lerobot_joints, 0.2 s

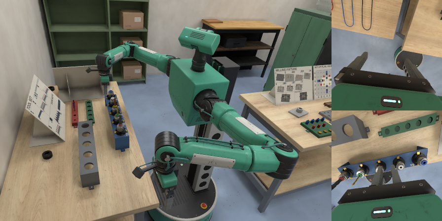R joints 93 59 -85 115 -85 96 -121, 517 -292 240, 0 0 -100, -6 -100 0, 25. L joints 8 100 3 108 103 -98 18, 437 548 306, 0 0 -100, 0 -100 0, 110. Torso joints 631. Base. Camera 640 979 960, -33 -76 -56, -94 34 9
{"right_j1.pos": 93.2, "right_j2.pos": 59.5, "right_j3.pos": -84.7, "right_j4.pos": 114.6, "right_j5.pos": -85.1, "right_j6.pos": 96.5, "right_j7.pos": -121.1, "right_grip.pos": 23, "left_j1.pos": 8.2, "left_j2.pos": 99.5, "left_j3.pos": 3.4, "left_j4.pos": 107.9, "left_j5.pos": 102.6, "left_j6.pos": -97.9, "left_j7.pos": 18.4, "left_grip.pos": 100, "t1.pos": 630.7, "forward.pos": 0.0, "left.pos": 0.0, "turn_left.pos": 0.0}

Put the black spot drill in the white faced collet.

{"right_j1.pos": 91.4, "right_j2.pos": 60.1, "right_j3.pos": -85.2, "right_j4.pos": 107.0, "right_j5.pos": -87.9, "right_j6.pos": 95.2, "right_j7.pos": -127.6, "right_grip.pos": 23, "left_j1.pos": 8.2, "left_j2.pos": 99.5, "left_j3.pos": 3.3, "left_j4.pos": 107.9, "left_j5.pos": 102.6, "left_j6.pos": -98.0, "left_j7.pos": 18.4, "left_grip.pos": 100, "t1.pos": 630.5, "forward.pos": 0.0, "left.pos": 0.0, "turn_left.pos": 0.0}
